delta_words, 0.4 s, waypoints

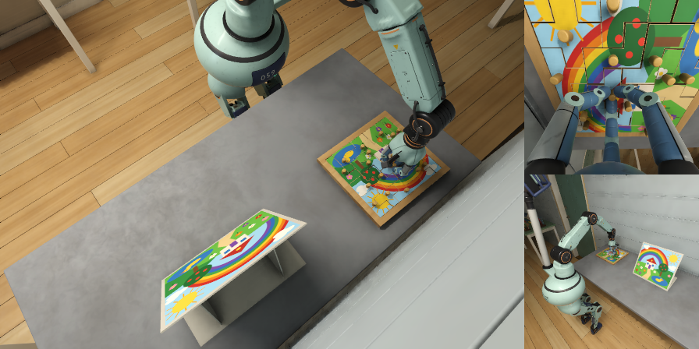R 380 895 444, 1 100 2, -12 -1 99, 7, tips 0 -11 147, 10 6 147, -11 6 147. Base. Camera 932, -2 91 42, 100 2 0

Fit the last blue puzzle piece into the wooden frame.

R down 2 close 7t500504498i494497497m506497497 B500500500
